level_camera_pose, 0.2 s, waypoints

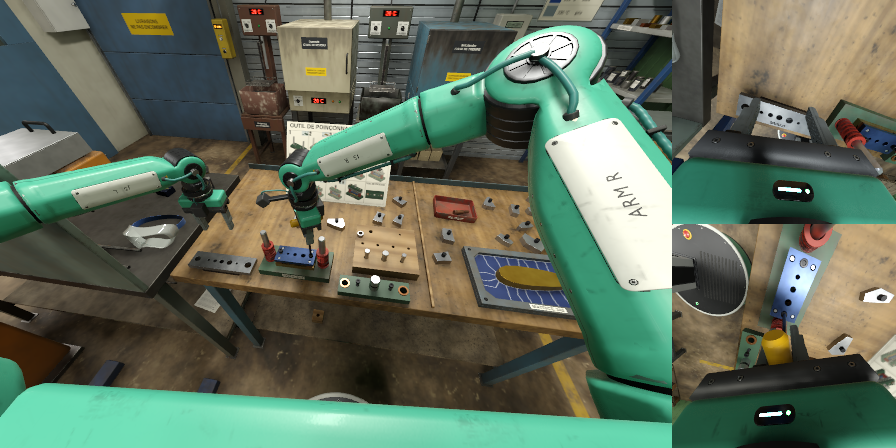R -75 467 404, 0 100 -1, -37 0 93, 19. L -365 502 479, 1 100 -1, 100 -1 3, 68. Base. Head 3 46. Camera 616, 0 72 70, 100 0 0
R481617351500600499463500593019 L409625370501600499600499503068 B500500500 E500500

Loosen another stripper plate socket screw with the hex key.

R481617351500600499438501579011 L409626370
